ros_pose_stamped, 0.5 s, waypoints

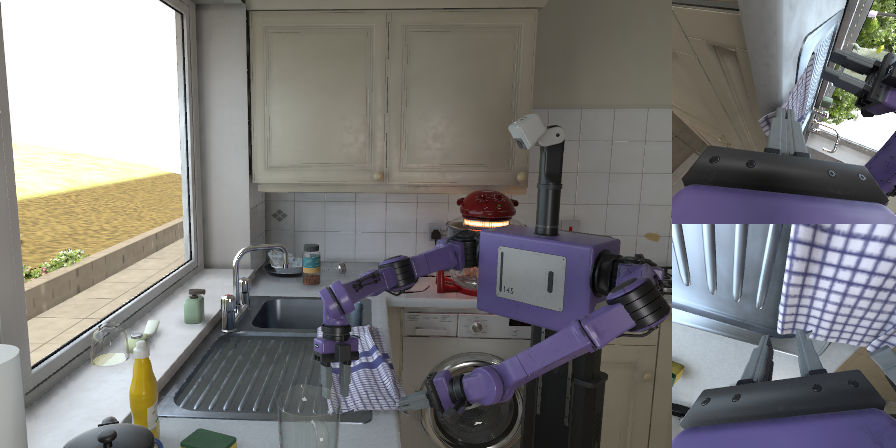R 702 -147 57, 12 12 -98, -96 28 -8, 34. L 578 -42 26, 36 -84 -41, 16 -37 91, 2. Camera 1502 753 634, -66 -74 -15, -75 66 0
right_pose: {position: {x: 0.7023, y: -0.1472, z: 0.0566}, orientation: {x: -0.601, y: 0.795, z: 0.012, w: 0.086}}
right_gripper: {position: 0.0335}
left_pose: {position: {x: 0.5779, y: -0.0422, z: 0.0262}, orientation: {x: 0.821, y: 0.170, z: 0.109, w: 0.534}}
left_gripper: {position: 0.0018}

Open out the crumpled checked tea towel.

right_pose: {position: {x: 0.7079, y: -0.1441, z: 0.0395}, orientation: {x: -0.465, y: 0.874, z: 0.063, w: 0.125}}
left_pose: {position: {x: 0.5779, y: -0.0424, z: 0.0261}, orientation: {x: 0.822, y: 0.169, z: 0.109, w: 0.533}}
left_gripper: {position: 0.0000}
